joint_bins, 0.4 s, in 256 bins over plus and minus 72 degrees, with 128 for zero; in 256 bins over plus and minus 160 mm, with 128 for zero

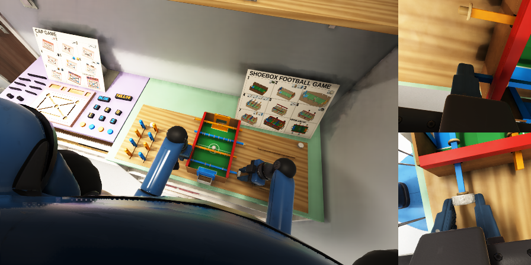R joints 0 -13 109 29 -95 -86, 357 -107 72, 1 48 -87, 100 -2 0, 29. L joints -7 -11 112 0 -101 6, 362 181 70, 0 0 -100, -2 -100 0, 0. Torso joints 769. Base. Camera 93 18 876, 46 13 -88, 28 -96 0

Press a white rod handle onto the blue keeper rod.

127 128 128 127 129 129 1 128 128 128 128 128 128 0 128 128 128 128
